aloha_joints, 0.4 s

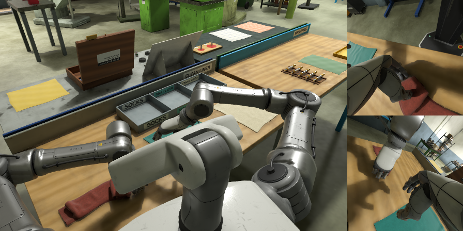R joints 64 72 -54 118 -93 58 -172, 512 -152 113, 0 0 -100, 61 79 0, 59, tips 12 13 134, 25 88 136, 7 88 135, -12 89 131. L joints 78 41 -73 126 87 -79 -11, 473 34 32, 16 43 -89, 32 83 46, 38, tips 14 -24 134, 25 -77 136, 6 -78 135, -11 -78 131. Torso joints 654. Base. Camera -125 123 755, 74 -34 -58, -43 -90 -1
[1.369, 0.718, -1.281, 2.208, 1.511, -1.381, -0.185, 0.37, 0.014, -0.024, 0.134, 0.025, -0.077, 0.136, 0.006, -0.078, 0.135, -0.011, -0.078, 0.131, 1.119, 1.255, -0.943, 2.059, -1.618, 1.010, -2.993, 0.57, 0.012, 0.013, 0.134, 0.025, 0.088, 0.136, 0.007, 0.088, 0.135, -0.012, 0.089, 0.131, 0.654, 0.000, 0.000, 0.000]

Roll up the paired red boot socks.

[1.333, 0.762, -1.253, 2.209, 1.532, -1.339, -0.241, 0.21, 0.016, -0.032, 0.134, 0.025, -0.067, 0.136, 0.006, -0.070, 0.135, -0.011, -0.070, 0.131, 1.119, 1.255, -0.943, 2.059, -1.618, 1.010, -2.993, 0.57, 0.012, 0.013, 0.134, 0.025, 0.088, 0.136, 0.006, 0.089, 0.135, -0.011, 0.089, 0.131, 0.654, 0.000, 0.000, 0.000]
